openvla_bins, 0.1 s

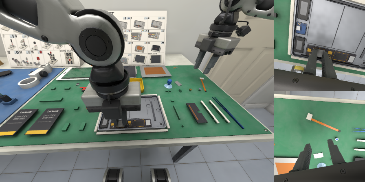R 274 -96 386, 0 75 66, 33 62 -71, 39. L -48 85 263, 0 75 66, 100 -3 3, 13. Base. Head 0 41. Camera 261, 0 -75 -66

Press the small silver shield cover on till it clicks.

119 132 131 128 128 128 90 128 131 130 128 128 128 29 128 128 128 128 128
